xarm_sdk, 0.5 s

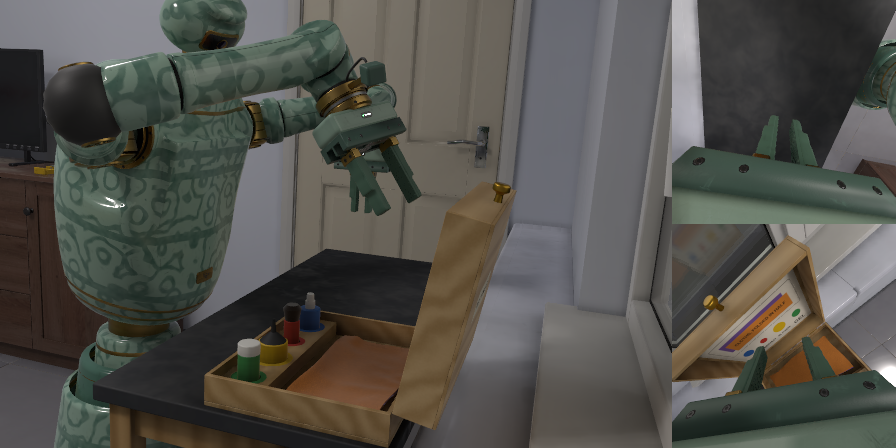R 626 -313 275, 57 -10 -81, -42 -89 -19, 50. L 444 126 183, 1 -2 -100, -100 0 -1, 18. Base. Camera 822 -1076 394, -33 92 -19, 94 35 5
right.set_servo_cartesian([626.0, -312.9, 275.4, -167.0, -33.4, -32.5])
right.set_gripper_position(384)
left.set_servo_cartesian([444.1, 126.1, 182.8, -179.5, -1.1, -90.1])
left.set_gripper_position(136)
base.move(0.0, 0.0, 0.0)

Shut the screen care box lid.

right.set_servo_cartesian([675.7, -281.9, 322.1, -174.8, -45.4, -11.0])
left.set_servo_cartesian([444.0, 126.5, 182.4, -179.9, -0.9, -90.1])
left.set_gripper_position(141)
base.move(-0.1, 0.0, 0.0)
